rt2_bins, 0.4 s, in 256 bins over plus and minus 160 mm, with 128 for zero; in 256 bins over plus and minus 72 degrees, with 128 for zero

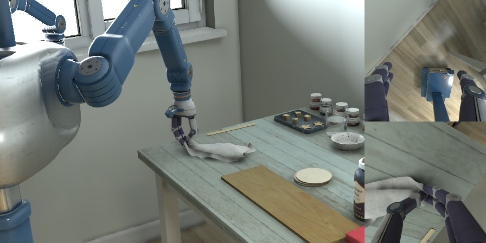R 575 -268 41, 1 -1 -100, 31 95 0, 0, tips 0 -6 146, 12 5 147, -12 5 148. L 659 225 186, 0 0 -100, 0 -100 0, 126, tips 0 75 145, 12 -74 147, -12 -74 147. Camera -1117 -874 759, 88 32 -34, 31 -95 -8

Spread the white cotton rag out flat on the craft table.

0 126 149 113 128 128 128 255 128 128 128 128 128 128 128 128 128 128 128 128 128 128 128 0 128 128 128 128 128 128 128 128 128
